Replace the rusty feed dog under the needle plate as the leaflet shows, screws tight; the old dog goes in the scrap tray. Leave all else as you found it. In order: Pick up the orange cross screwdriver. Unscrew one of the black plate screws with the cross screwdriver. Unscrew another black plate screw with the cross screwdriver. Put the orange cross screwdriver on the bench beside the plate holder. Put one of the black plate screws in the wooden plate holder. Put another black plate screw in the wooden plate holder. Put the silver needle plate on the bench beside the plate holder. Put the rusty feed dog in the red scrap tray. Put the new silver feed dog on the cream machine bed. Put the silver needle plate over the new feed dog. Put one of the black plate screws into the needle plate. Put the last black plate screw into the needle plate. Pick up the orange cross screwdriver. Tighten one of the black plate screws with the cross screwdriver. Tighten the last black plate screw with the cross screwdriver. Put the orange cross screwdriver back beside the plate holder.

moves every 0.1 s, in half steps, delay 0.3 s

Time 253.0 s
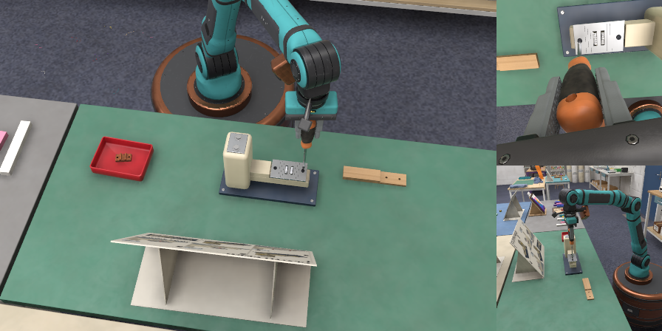C556 R530765447500600500400500495033

R497504501500586500500
R496502500501618498500
R496502500501634498500
R495500502501638498500
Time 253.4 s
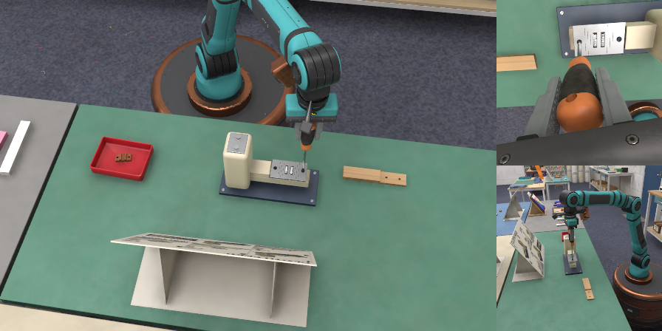C556 R530767447499600499401499512033

R498500506498638499500
R498500506498638499500
R498500506498638499500
R497500503501638498500
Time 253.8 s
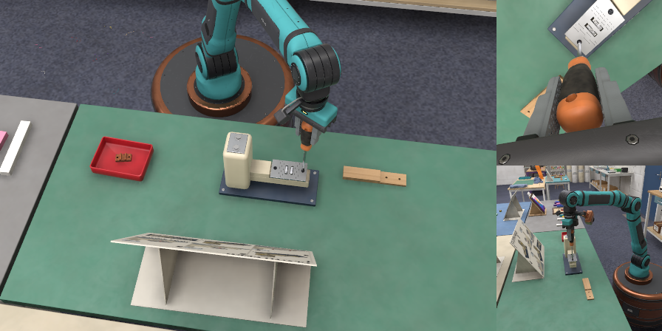C556 R530767447499600500437499577033

R496500505499638497500
R500500506498638499500
R500500506498638499500
R501500503500638500500
